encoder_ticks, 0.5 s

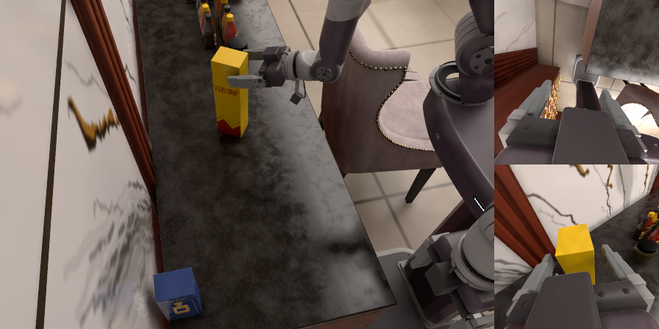R joints 28 25 50 101 5 -67 0, 482 -437 243, 78 -52 -34, -55 -83 0, 94. L joints 2 2 9 133 0 35 -2, 318 199 322, 0 0 -100, 0 -100 0, 94. Torso joints 900. Camera 631 308 914, -12 -56 -82, -98 22 0
2369,2332,2622,3203,2109,1285,2043,94,2075,2076,2146,3566,2049,2451,2020,94,900

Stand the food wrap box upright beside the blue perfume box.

2376,2416,2585,3100,2098,1337,2041,94,2075,2075,2146,3567,2048,2451,2020,94,900
